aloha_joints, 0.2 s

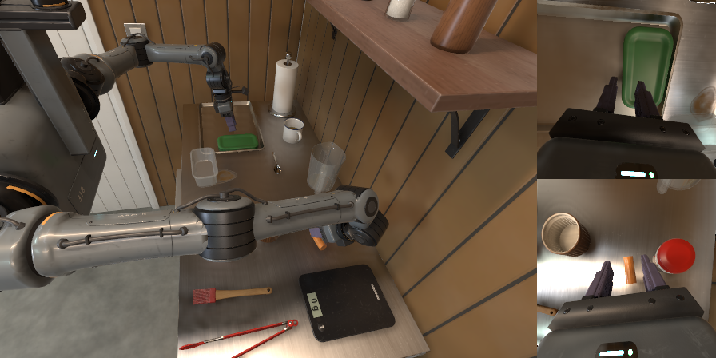R joints 92 6 -129 28 -51 68 -151, 665 -110 72, -15 55 -82, 97 25 -1, 50. L joints 56 76 -53 107 -83 -10 -70, 461 439 72, 23 -4 -97, -13 -99 1, 33. Torso joints 505. Base. Camera 371 -512 735, 19 67 -72, 98 -20 7
[0.977, 1.327, -0.919, 1.868, -1.452, -0.177, -1.227, 0.35, 1.609, 0.102, -2.256, 0.496, -0.896, 1.189, -2.628, 0.53, 0.505, 0.000, 0.000, 0.000]

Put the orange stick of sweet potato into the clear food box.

[1.238, 1.281, -1.224, 1.791, -1.460, -0.136, -1.182, 0.35, 1.585, 0.093, -2.265, 0.473, -0.872, 1.192, -2.621, 0.53, 0.505, 0.000, 0.000, 0.000]
